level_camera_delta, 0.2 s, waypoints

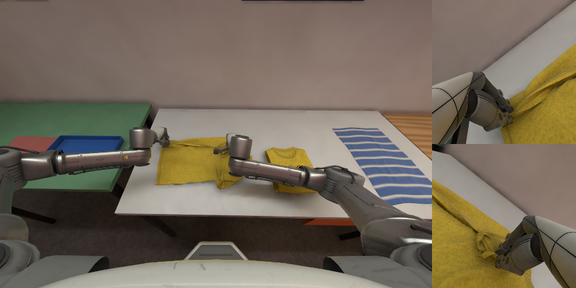R 70 600 457, 0 99 11, 0 -11 99, 1, tips 17 40 135, 25 57 137, 6 58 136, -12 52 132. L -265 605 504, 0 99 11, 0 11 -99, 0, tips 17 -41 135, 26 -56 136, 7 -57 137, -11 -52 132. Base. Head 0 50. Camera 1451, 0 77 64, 100 0 0

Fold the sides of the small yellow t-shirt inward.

R500500495500500500499t500499499i500507500m500504499r500511500 L499500495t500501499i499495499m500496498r500491500 B500500500
